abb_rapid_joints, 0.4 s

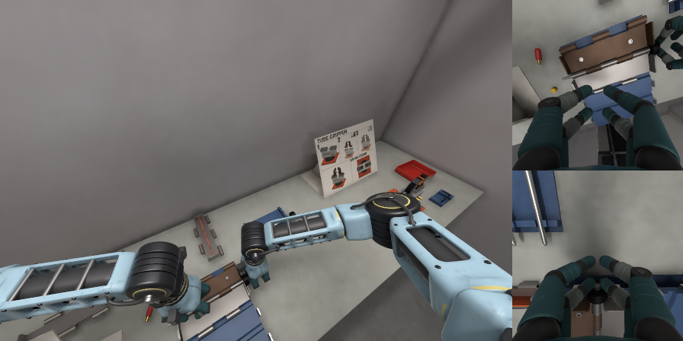R joints 67 26 -103 103 -117 73 64, 364 -47 63, 0 0 -100, -94 -34 0, 4, tips 19 -10 131, 19 10 131, -19 10 131, -19 -11 131. L joints 66 50 -90 141 -114 88 1, 277 119 177, 0 -3 -100, 1 -100 3, 14, tips 19 15 131, 19 -15 131, -19 -15 131, -19 15 131. Torso joints 852. Base. Camera 137 -13 711, 74 -12 -66, -16 -99 0
T_ROB_R: MoveAbsJ [67.0,25.8,-103.4,103.4,-116.9,73.4,64.3], vmax, fine, tool0;
T_ROB_R: g_MoveTo 4.3;
T_ROB_R: Set_thumb [18.6,-10.3,131.0];
T_ROB_R: Set_index [18.6,10.2,131.1];
T_ROB_R: Set_middle [-18.6,10.5,131.2];
T_ROB_R: Set_ring [-18.6,-11.0,131.2];
T_ROB_L: MoveAbsJ [65.8,50.4,-90.1,140.6,-114.3,88.3,0.6], vmax, fine, tool0;
T_ROB_L: g_MoveTo 14.0;
T_ROB_L: Set_thumb [18.6,15.3,131.0];
T_ROB_L: Set_index [18.6,-14.9,130.9];
T_ROB_L: Set_middle [-18.6,-14.8,130.8];
T_ROB_L: Set_ring [-18.6,14.9,130.9];
Set_torso [852.3];
Set_base [0.0,0.0,0.0];

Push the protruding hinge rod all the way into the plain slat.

T_ROB_R: MoveAbsJ [70.0,29.7,-101.4,107.9,-113.9,75.9,63.2], vmax, fine, tool0;
T_ROB_R: g_MoveTo 4.7;
T_ROB_R: Set_thumb [18.6,-10.2,131.5];
T_ROB_R: Set_index [18.6,10.8,131.5];
T_ROB_R: Set_middle [-18.6,10.6,131.2];
T_ROB_R: Set_ring [-18.6,-9.4,130.5];
T_ROB_L: MoveAbsJ [65.8,47.2,-88.9,126.1,-112.9,85.1,-5.4], vmax, fine, tool0;
T_ROB_L: g_MoveTo 14.4;
T_ROB_L: Set_index [18.6,-15.2,130.2];
T_ROB_L: Set_middle [-18.6,-15.2,130.1];
T_ROB_L: Set_ring [-18.6,15.2,130.2];
